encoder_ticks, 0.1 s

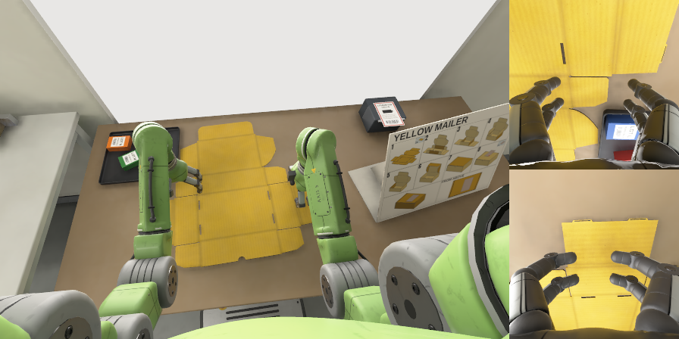R joints 0 -26 51 82 127 138 -54, 409 -198 766, -2 0 -100, -100 -2 2, 44, tips 18 -30 131, 18 30 130, -18 30 130, -18 -30 130. L joints -2 -4 30 86 58 -145 -30, 472 180 777, 0 -1 -100, 0 100 -1, 99, tips 18 58 146, 18 -57 147, -18 -57 147, -18 57 147. Torso joints 666. Base. Camera 98 -9 1496, 49 -7 -87, -13 -99 0
2049,1756,2627,2975,3496,3622,1433,44,18,-30,131,18,30,130,-18,30,130,-18,-30,130,2021,2001,2391,3023,2713,394,1711,99,18,58,146,18,-57,147,-18,-57,147,-18,57,147,666,0,0,2048

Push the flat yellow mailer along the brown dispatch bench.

2078,1841,2644,2844,3452,3673,1364,44,18,-30,131,18,30,130,-18,30,131,-18,-31,130,2084,2004,2388,3024,2712,391,1656,99,18,57,146,18,-57,146,-18,-57,147,-18,57,147,666,0,0,2048
